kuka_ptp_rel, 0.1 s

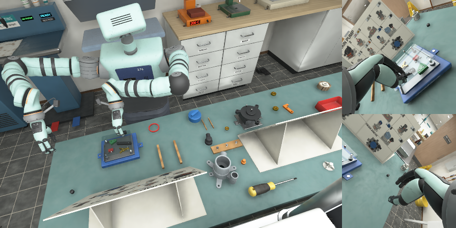R joints 119 100 -94 116 -109 68 -163, 529 -318 153, 0 0 -100, 99 17 0, 35, tips 12 16 105, 18 63 105, 3 63 106. L joints 115 25 -79 111 106 -123 160, 449 -77 80, 6 -3 -100, -99 -14 -5, 6, tips 12 -29 104, 18 -47 106, 2 -47 105. Torso joints 153. Base. Camera 973 164 738, -67 0 -74, 9 99 -8

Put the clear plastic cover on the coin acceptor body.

R: PTP_REL {A1 0.01, A2 -0.05, A3 0.00, A4 -0.01, A5 -0.02, A6 0.02, A7 0.03}
R: GRIP(35.0)
L: PTP_REL {A1 -0.08, A2 -0.02, A3 -0.05, A4 0.06, A5 -0.09, A6 0.01, A7 0.07}
L: GRIP(0.0)
